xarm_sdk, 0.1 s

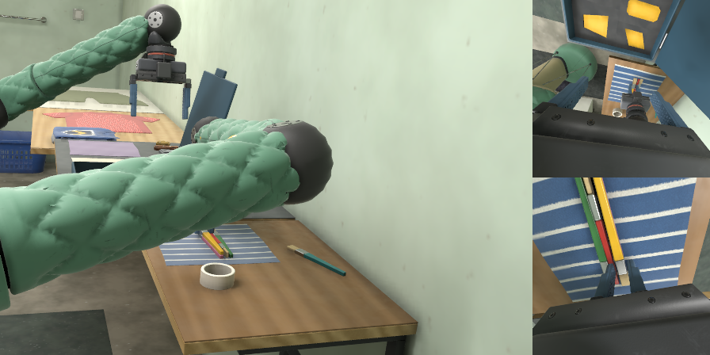R 668 367 24, 0 0 -100, -100 3 0, 23. L 597 536 252, -2 -21 -98, 100 -9 0, 110. Camera 215 -846 476, 43 87 -24, 90 -41 11
right.set_servo_cartesian([667.8, 367.0, 23.6, 179.9, -0.1, -91.5])
right.set_gripper_position(174)
left.set_servo_cartesian([596.6, 536.2, 252.2, -179.8, 12.1, 84.9])
left.set_gripper_position(850)

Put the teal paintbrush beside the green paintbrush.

right.set_servo_cartesian([668.4, 367.0, 31.8, 180.0, -0.1, -91.5])
left.set_servo_cartesian([596.5, 536.4, 252.2, -179.8, 12.1, 84.9])
